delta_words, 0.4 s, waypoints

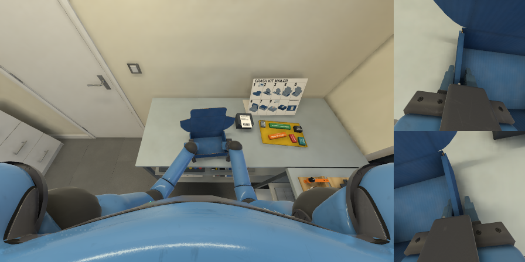R 210 870 426, -2 86 50, 100 1 2, 26. L -37 869 422, -1 86 52, 100 0 3, 26. Base. Head 0 58. Camera 907, 0 85 53, 100 0 0

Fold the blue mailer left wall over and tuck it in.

R right 45 down 1 near 2 tipaway 0 L right 45 down 1 away 1 tipaway 0 close 1 B500500500
